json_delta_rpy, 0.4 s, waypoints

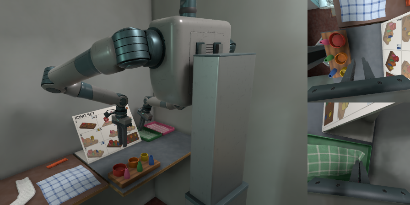R 776 -241 30, 32 16 -94, 94 10 33, 3. L 459 86 129, 0 0 -100, 99 13 0, 26. Base. Camera -494 591 658, 76 -59 -26, -61 -79 -2

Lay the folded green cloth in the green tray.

{"right": {"position": {"x": 3.1, "y": 0.2, "z": -3.0}, "rotation": {"roll": -0.2, "pitch": -0.1, "yaw": 0.0}, "grip": 0.00}, "left": {"position": {"x": -0.2, "y": -0.2, "z": 0.1}}, "base": {"forward": 0.1, "left": 0.0, "turn_left": 0.0}}
